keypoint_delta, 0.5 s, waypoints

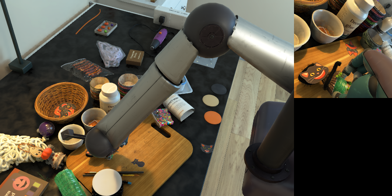R -71 742 504, 0 100 0, 17 0 99, 14, tips 14 25 124, 16 64 126, 6 45 63, -10 42 56, -22 41 51. Camera 793, 4 70 71, 100 -6 0

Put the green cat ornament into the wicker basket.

R499454501502501513497501485t502522493i503478492m500500499r500500500l500501499
